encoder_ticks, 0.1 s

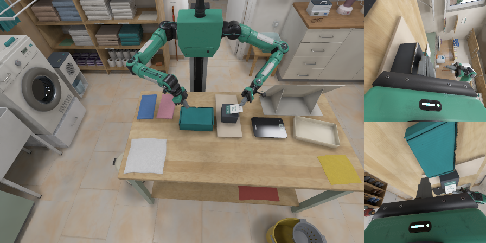R joints 80 29 -71 84 92 -79 153, 685 -65 1104, 9 44 -89, -98 20 0, 0. L joints 9 71 -33 117 -15 -1 150, 579 306 1006, 80 -57 -20, -2 -35 93, 0. Torso joints 707. Base. Camera 1433 0 1988, -58 -8 -81, -7 100 -5
2962,2383,1238,3003,3090,1153,3793,0,2146,2854,1675,3377,1877,2034,3751,0,707,0,0,2048

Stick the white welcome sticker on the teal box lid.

2962,2383,1238,3004,3090,1154,3793,0,2193,2875,1626,3390,1881,2011,3747,0,707,0,0,2048
